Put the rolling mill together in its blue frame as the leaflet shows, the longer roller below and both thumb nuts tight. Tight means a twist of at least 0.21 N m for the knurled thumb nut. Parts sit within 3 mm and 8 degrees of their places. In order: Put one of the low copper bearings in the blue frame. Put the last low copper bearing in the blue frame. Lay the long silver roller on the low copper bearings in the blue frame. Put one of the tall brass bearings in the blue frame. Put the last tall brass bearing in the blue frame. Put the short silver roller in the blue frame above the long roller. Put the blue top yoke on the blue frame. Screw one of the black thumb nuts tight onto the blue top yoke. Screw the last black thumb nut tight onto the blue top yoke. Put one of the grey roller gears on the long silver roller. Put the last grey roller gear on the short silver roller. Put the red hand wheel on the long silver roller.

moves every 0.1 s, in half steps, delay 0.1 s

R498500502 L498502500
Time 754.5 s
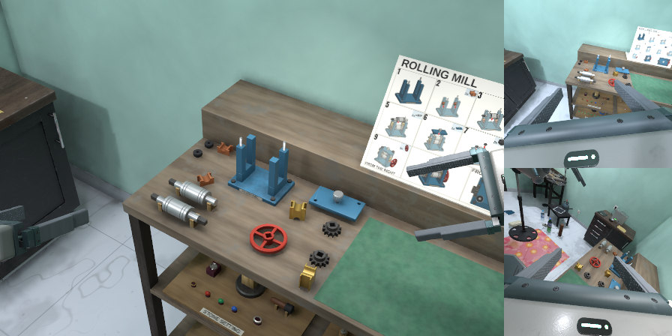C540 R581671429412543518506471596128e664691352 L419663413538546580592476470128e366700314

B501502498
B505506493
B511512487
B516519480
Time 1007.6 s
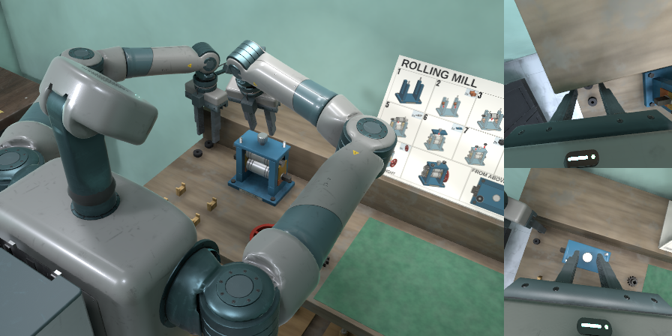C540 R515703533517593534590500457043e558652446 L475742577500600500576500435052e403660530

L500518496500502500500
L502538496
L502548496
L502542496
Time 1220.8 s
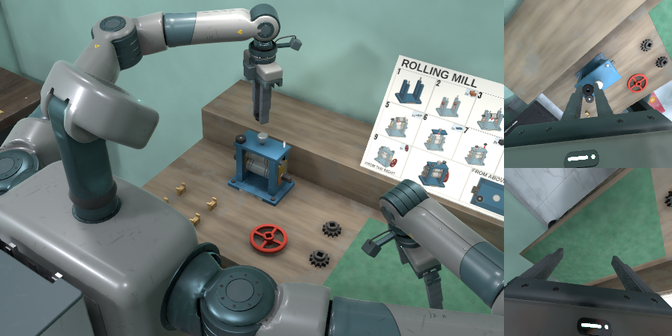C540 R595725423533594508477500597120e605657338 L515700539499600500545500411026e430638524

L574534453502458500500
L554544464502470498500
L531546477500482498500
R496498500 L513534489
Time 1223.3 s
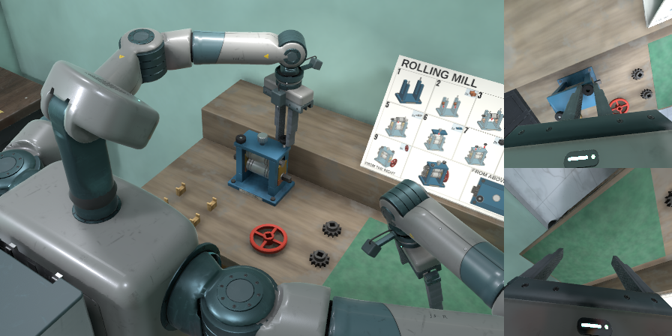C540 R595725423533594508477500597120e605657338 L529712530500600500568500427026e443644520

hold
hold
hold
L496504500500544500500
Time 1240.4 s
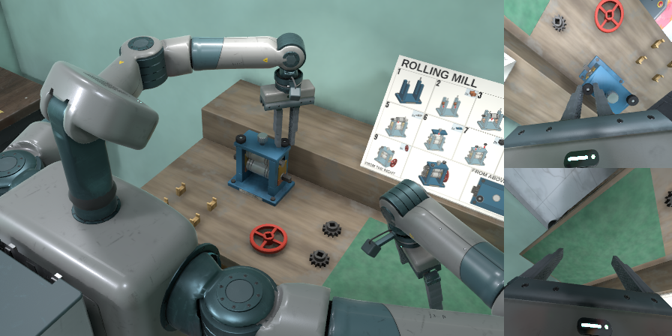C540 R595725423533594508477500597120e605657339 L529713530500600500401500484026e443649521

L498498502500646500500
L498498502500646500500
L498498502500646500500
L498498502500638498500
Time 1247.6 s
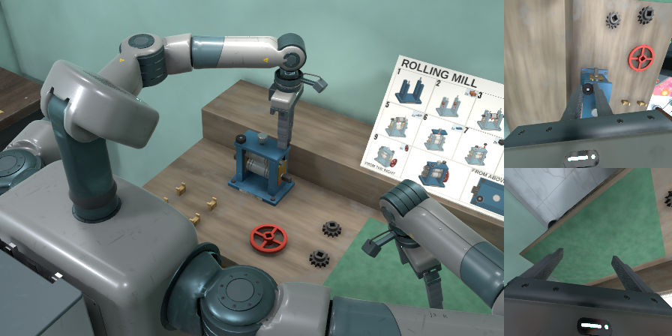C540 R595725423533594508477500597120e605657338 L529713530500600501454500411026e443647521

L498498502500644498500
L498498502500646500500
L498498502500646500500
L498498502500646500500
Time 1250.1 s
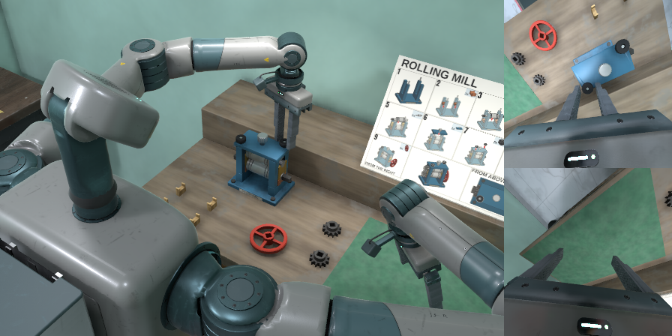C540 R595725424533594508477500597120e605657338 L529713531500600499431500573037e443650521

L496500500500356500500
L498498500500356500500
L496500498500356500500
L496500498500356500500
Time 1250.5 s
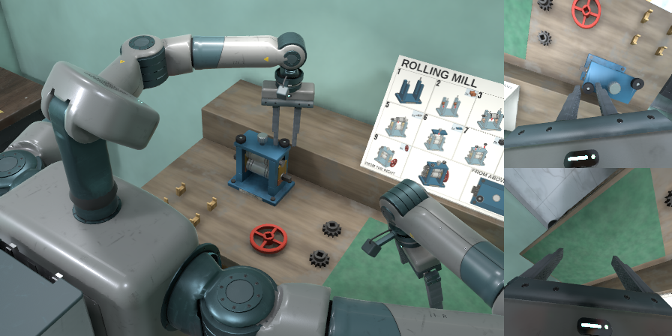C540 R595725423533594508477500597120e605656338 L529713531500600500400500499037e443648521

L496500498500356498500
L496500500502356498500
L496498500500356500500
L496498500500356500500
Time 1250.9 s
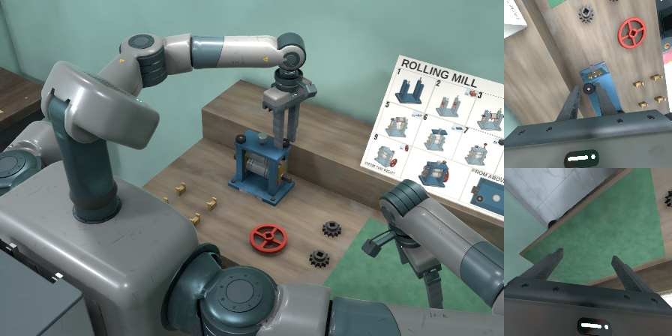C540 R595725423533594508477500597120e605656338 L529713531500600500433500426037e443647521

L498498498500356500500
L498500498500356500500
L496500498500356500500
L496500500500356500500
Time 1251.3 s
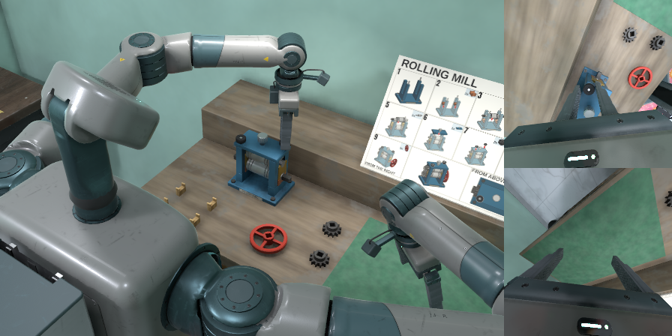C540 R595725423533594508477500597120e605656338 L529713531500600500509500400037e443646520

L496500498502356500500
L496500498502356500500
L496500498500356500500
L496498500500356500500
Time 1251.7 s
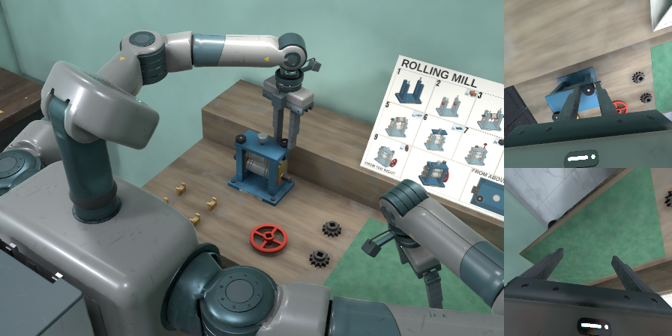C540 R595725424533594508477500597120e605656338 L529713531499600500579501439037e443645520

L496498500500356500500
L496498498500356500500
L496498498500356500500
L496498498500356500500
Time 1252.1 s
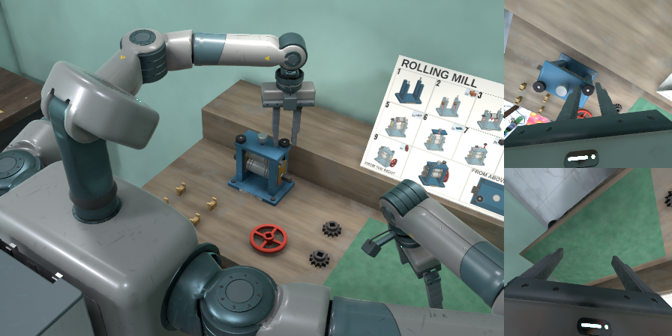C540 R595725424533594508477500597120e605656338 L529713531499600500599501516037e444644520

L496500500500356500500
L496500500502356500500e514492493
L498500498500382500500
L498498498500424500500
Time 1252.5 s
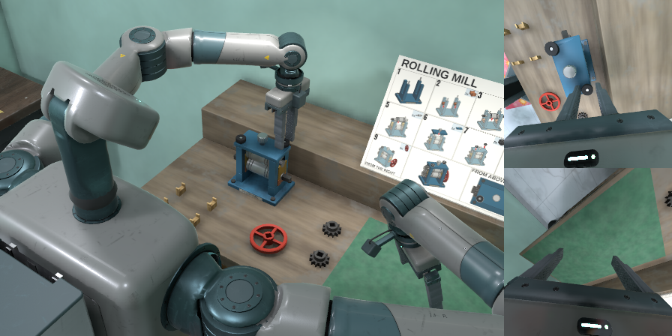C540 R595725423533594508477500597120e605656338 L529713531499600499555501584037e443642520

hold
hold
hold
L496500498
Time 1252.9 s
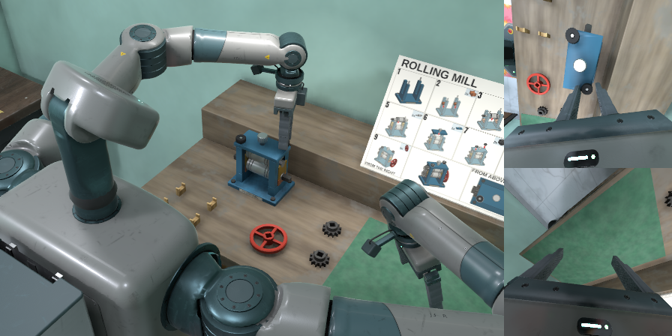C540 R595725423533594508477500597120e605656338 L529713531500600499524501597037e444640519

L496500498500500500463
hold
hold
hold
L498500502502508500500
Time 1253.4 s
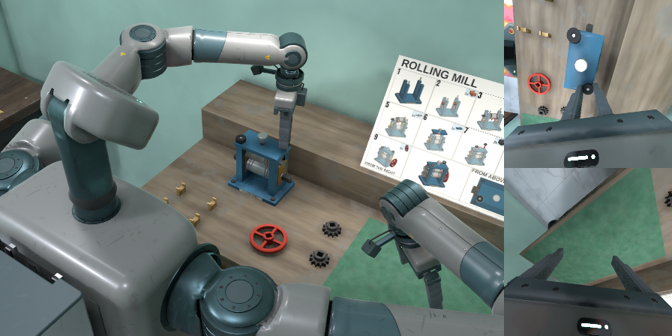C540 R595725423533594508477500597120e605656338 L529713530499600499524501597026e444640519

L498500502502544498500
L496500502500584498500
L496500502500614498500
L496500502500628498500
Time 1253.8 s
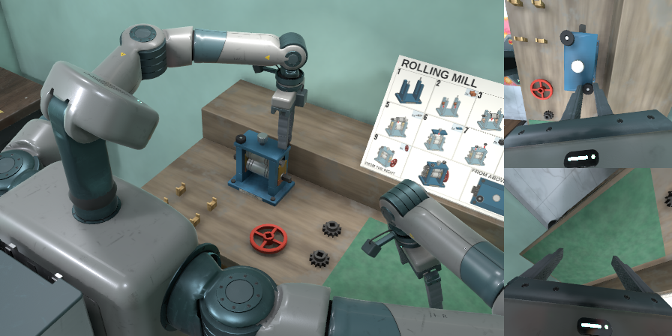C540 R595725423533594508477500597120e605656338 L529713530499600499536501593026e444641519

L498500502500634498500
L498500502500634498500
L498500502500634498500
L498500502500634498500
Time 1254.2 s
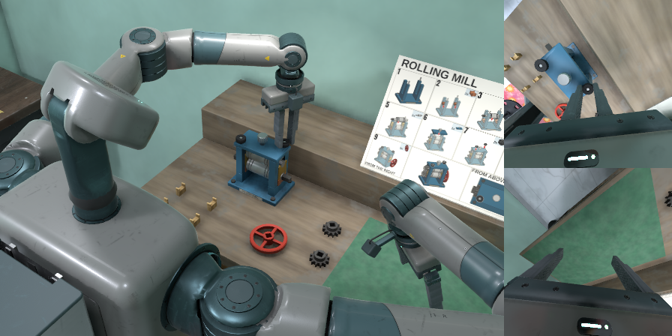C540 R595725423533594508477500597120e605656338 L529713530499600500592501538026e444643520

L498500504500636498500
L498498504500636498500
L498498502500636498500
L498498502502634498500
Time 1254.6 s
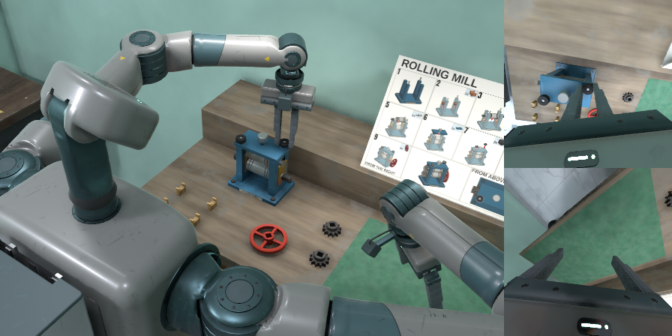C540 R595725423533594508477500597120e605656338 L529713530499600500593501463026e444645520

L498498502500634498500
L498498502500634498500
L498498502500636498500
L498498502500636498500
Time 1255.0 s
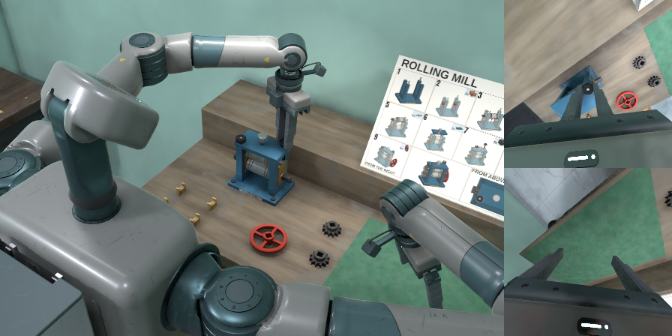C540 R595725423533594508477500597120e605656338 L529713530499600500542501409026e443646520

L498498502500636498500
L498498502500634498500
L498498502500634498500
L498498502500634498500
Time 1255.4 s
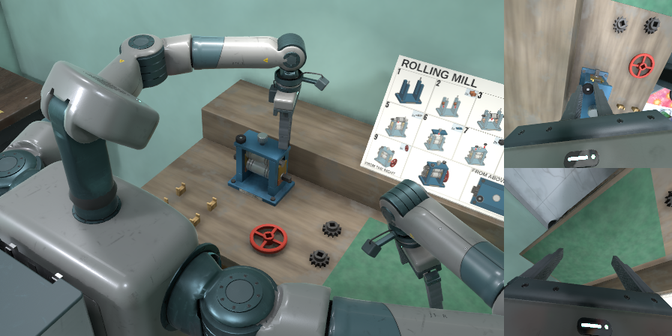C540 R595725423533594508477500597120e605656338 L529713530500600501467501406026e443647521

L498498502500636500500
L498498502500634500500
L498498502500622500500
L498498502500608500500
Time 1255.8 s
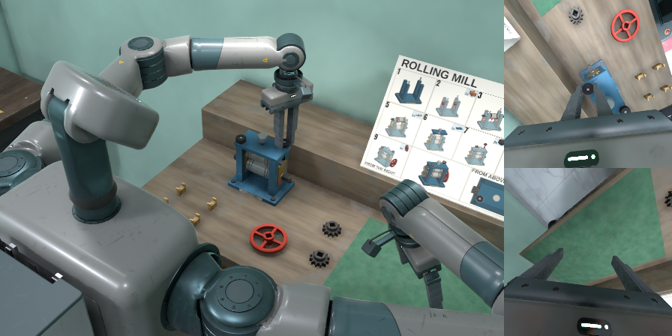C540 R595725423533594508477500597120e605656338 L529713530500600500411500454026e443649521

L498498500500598500500
L498498500500596500500
L498498500500596500500
L498498500500596498500
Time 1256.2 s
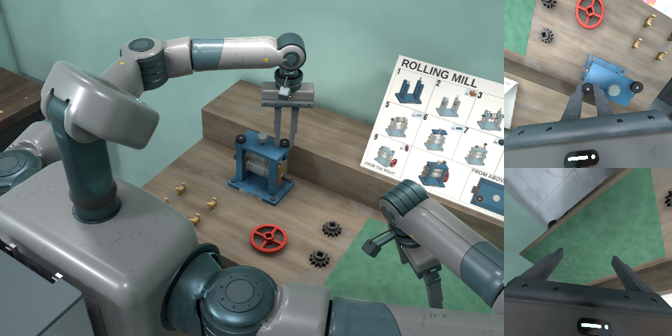C540 R595725423533594508477500597120e605656338 L529713530500600500401500510026e443649521

L498498498500596498500
L496498498500594498500
L496500498500594500500
L496500498500588500500
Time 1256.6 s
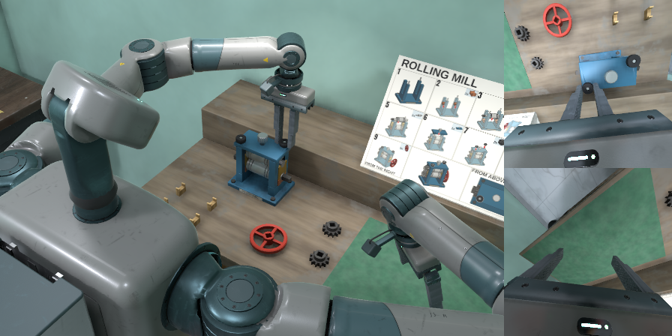C540 R595725424533594508477500597120e605656338 L529713531500600499416501555027e443650521

L496500500500566500500
hold
hold
L494500500
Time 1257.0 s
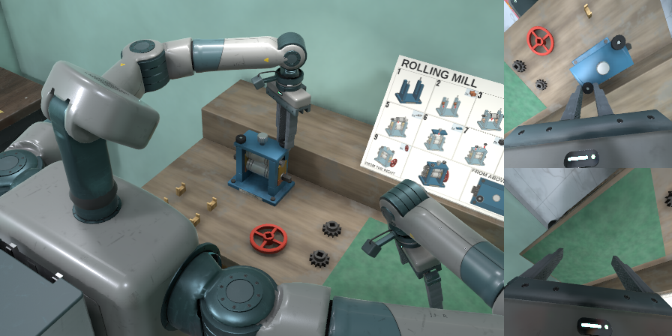C540 R595725423533594508477500597120e605656338 L529713530500600499449501586027e443650521

hold
hold
L494500500500526500500
L494500500500546500500
L494500500500546500500
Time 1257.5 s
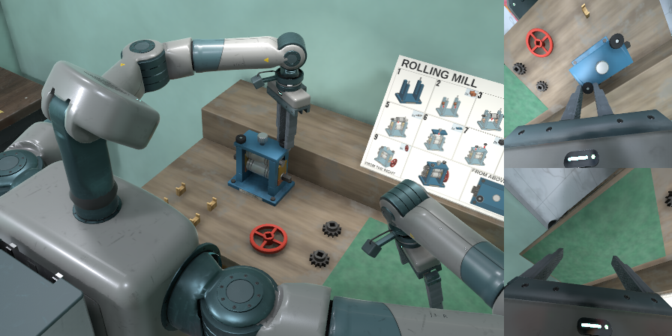C540 R595725423533594508477500597120e605656338 L529713530500600499453501588027e443650521

hold
hold
L496500502502506500500
hold
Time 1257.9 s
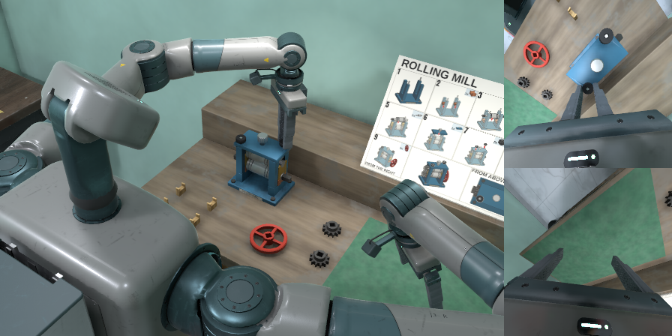C540 R595725423533594508477500597120e605656338 L529713530500600499470501595026e443651521

hold
L496500502502502500517
hold
hold
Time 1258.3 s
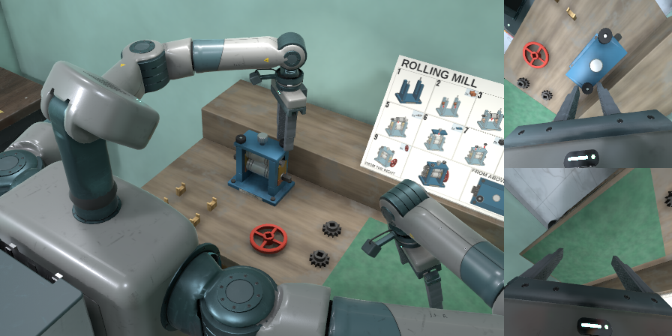C540 R595725424533594508477500597120e605656339 L529713531500600499471501596043e443651521

hold
L496484496
L496458496e510478492
L501444476502494498504e514464491
L511446442506482494500e514466491
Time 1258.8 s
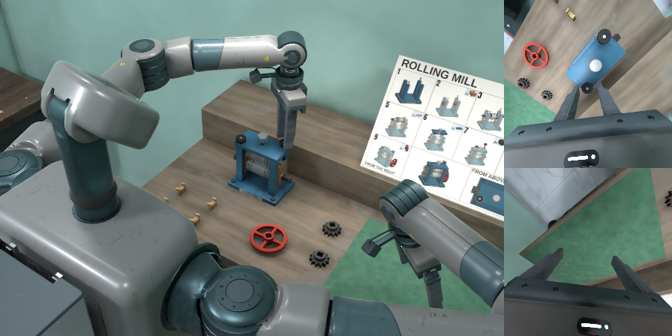C540 R595725424533594508477500597120e605656338 L529711531500600500471500596043e443649521

L520466405510472492507
L525488383513464489500
L528514373513462489500
L526538373511460486500
